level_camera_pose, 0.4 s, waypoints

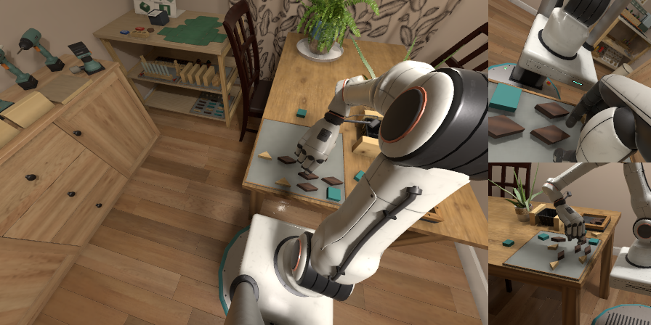R 274 596 350, 0 100 0, -60 0 -80, 23, tips 21 35 176, 21 98 178, 9 62 105, -14 57 94, -31 55 84. Base. Camera 668, 0 85 52, 100 0 0
R569649337500600500440500420023t500500500i500500500m500500500r500500500l500500500 B500500500

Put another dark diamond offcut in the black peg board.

R569654334500600500440500420023l501500500
